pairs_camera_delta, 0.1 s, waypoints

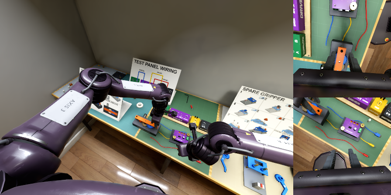R 185 248 580, -4 34 94, 99 -10 8, 34. L 68 165 750, 0 67 74, -38 69 -62, 34. Base. Camera 782, 0 -67 -75

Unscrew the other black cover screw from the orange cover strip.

R: position x=+0 y=+0 z=+0 rotation rx=-0.1 ry=-0.4 rz=+0.2 | L: position x=+0 y=+4 z=+4 rotation rx=+0.0 ry=-0.2 rz=-0.2 grip=-19 | base forward=+0 left=+0 turn_left=+0.0
